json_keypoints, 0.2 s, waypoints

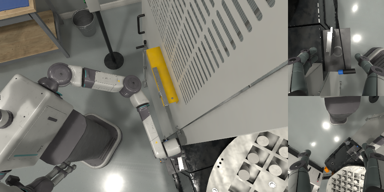R 329 -73 656, 0 0 -100, 0 100 0, 126, tips 0 -75 146, 12 74 147, -12 74 147. L 694 215 95, 28 -12 -95, -76 -63 -15, 97, tips 0 58 145, 12 -57 147, -12 -56 147. Camera 519 156 1270, -15 26 -96, 87 49 -1
{"right": {"points": [328.9, -72.7, 776.0, 328.9, -145.7, 655.9, 329.1, 0.4, 656.0], "thumb": [0.0, -74.9, 145.6], "index": [11.5, 73.6, 146.7], "middle": [-11.5, 73.6, 146.7]}, "left": {"points": [660.7, 228.6, 209.8, 649.3, 177.7, 86.9, 739.0, 251.4, 104.0], "thumb": [0.0, 58.0, 145.4], "index": [11.5, -56.7, 146.8], "middle": [-11.5, -56.2, 146.7]}}

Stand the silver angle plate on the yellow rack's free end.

{"right": {"points": [328.6, -72.0, 776.2, 328.5, -145.0, 656.2, 328.6, 1.1, 656.2]}, "left": {"points": [684.0, 220.1, 212.4, 672.3, 172.8, 87.8, 764.6, 243.2, 108.3], "thumb": [0.0, 58.6, 145.3], "index": [11.5, -57.0, 146.7], "middle": [-11.5, -56.6, 146.6]}}
